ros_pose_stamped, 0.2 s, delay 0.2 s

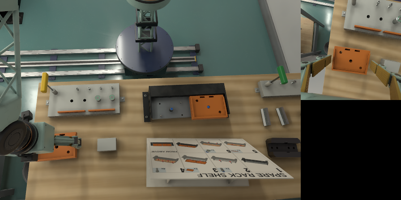R 875 -418 61, 0 0 -100, -4 100 0, 157. Base. Camera 977 -108 871, -32 8 -94, 7 100 6
pose: {position: {x: 0.8754, y: -0.4184, z: 0.0614}, orientation: {x: 0.019, y: -1.000, z: 0.000, w: 0.001}}
gripper: {position: 0.1572}
base: {forward: 0.0000, left: 0.0000, turn_left: 0.000}

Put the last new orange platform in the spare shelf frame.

pose: {position: {x: 0.8755, y: -0.4185, z: 0.0615}, orientation: {x: 0.019, y: -1.000, z: 0.000, w: 0.001}}
gripper: {position: 0.1302}
